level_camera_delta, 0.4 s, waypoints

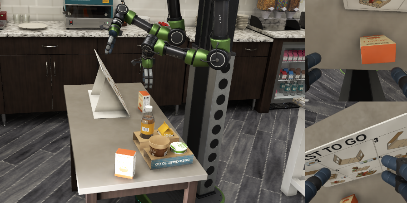R -218 510 1929, -27 95 -15, 0 16 99, 68, tips 0 -43 146, 12 42 146, -12 42 146. L 7 629 1777, 3 100 -3, -19 3 98, 94, tips 0 56 145, 12 -55 147, -12 -55 147. Base. Camera 811, 2 38 92, 100 -6 0

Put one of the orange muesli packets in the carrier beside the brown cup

R499500503501500500501t500500500i500500500m500501500 L497533544503479503501t500500500i500500500m500500500
